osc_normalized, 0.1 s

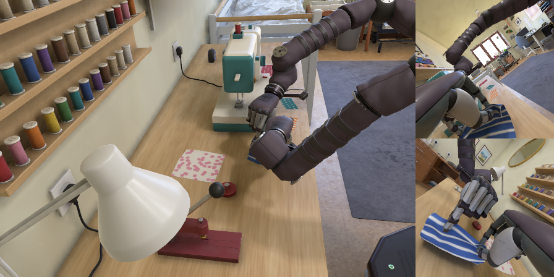R 728 -62 73, 24 35 -90, 34 84 42, 0, tips 15 36 139, 16 50 140, 7 37 65, -9 36 57, -23 35 52. L 640 -40 81, -10 -57 -82, 14 81 -58, 0, tips 15 -32 141, 15 -46 142, 7 -37 66, -9 -36 58, -23 -35 52. Camera 677 841 674, 20 -81 -55, -98 -19 -8

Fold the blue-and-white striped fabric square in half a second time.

[0.011, -0.030, -0.006, 0.000, 0.002, -0.111, 1.00, 0.000, 0.000, 0.000, 0.000, 0.000, 0.000, 0.000, 0.000, 0.000, 0.000, 0.000, 0.000, 0.000, 0.000, 0.000, 0.035, 0.007, -0.006, -0.002, -0.012, -0.112, 1.00, 0.000, 0.000, 0.000, 0.000, 0.000, 0.000, 0.000, 0.000, 0.000, 0.000, 0.000, 0.000, 0.000, 0.000, 0.000]
